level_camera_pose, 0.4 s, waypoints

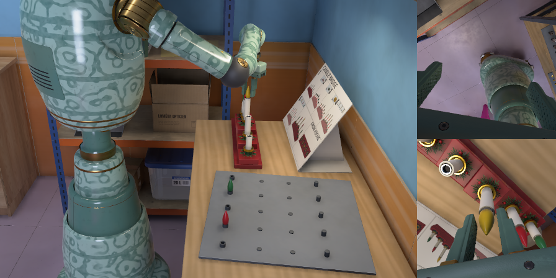R 158 635 1583, 0 100 0, -80 0 59, 27. L -298 579 1891, 0 100 0, 73 0 -69, 110. Base. Camera 849, 1 47 88, 100 -1 0
R539659646500600500420500559027 L426645723500600500573500431110 B500500500

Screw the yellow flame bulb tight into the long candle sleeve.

R539659646500600500404500472027 L426644723500600500572500431110
